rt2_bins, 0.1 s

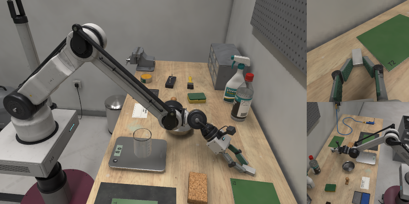R 959 -170 898, 74 -40 -55, -48 -88 0, 26. Camera 666 -751 1558, -7 83 -56, 100 10 1

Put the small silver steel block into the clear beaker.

0 128 128 135 128 128 128 226
